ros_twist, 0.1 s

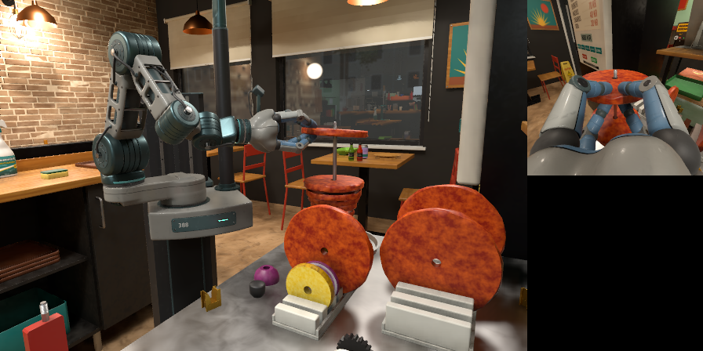R 300 302 324, 3 100 -4, 70 -5 -71, 20, tips 0 -20 156, 20 0 156, 0 19 157, -19 0 156. Base. Camera 1122 -96 382, -93 31 -19, 32 95 -3

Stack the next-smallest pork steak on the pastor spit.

twist: {linear: {x: -0.002, y: -0.002, z: -0.211}, angular: {x: -0.11, y: -0.01, z: 0.00}}
gripper: {position: 0.005}
thumb: {thumb_x: 0.000, thumb_y: 0.000, thumb_z: 0.000}
index: {index_x: 0.000, index_y: 0.000, index_z: 0.000}
middle: {middle_x: 0.000, middle_y: 0.000, middle_z: 0.000}
ring: {ring_x: 0.000, ring_y: 0.000, ring_z: 0.000}
cmd_vel: {linear: {x: 0.000, y: 0.000}, angular: {z: 0.00}}
